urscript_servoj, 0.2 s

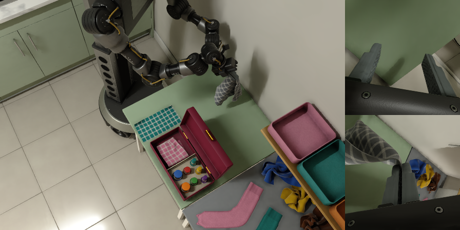R joints 32 -5 -18 98 -30 -87 -57, 650 -51 358, 66 18 -73, 70 23 68, 2. L joints 14 -1 -11 84 -56 -86 -24, 489 123 92, 17 -5 -98, -99 1 -17, 60. Torso joints 944. Base. Camera 714 -936 1753, -16 37 -91, 89 46 3
servoj([0.5555, -0.0940, -0.3151, 1.7152, -0.5150, -1.5168, -1.0018]) # right
rq_move(251) # right
servoj([0.2511, -0.0128, -0.1934, 1.4648, -0.9724, -1.5057, -0.4112]) # left
rq_move(115) # left
set_torso([0.944])
set_base([0.000, 0.000, 0.0000])

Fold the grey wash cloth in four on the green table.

rq_move(255) # right
set_base([0.000, 0.000, 0.0003])
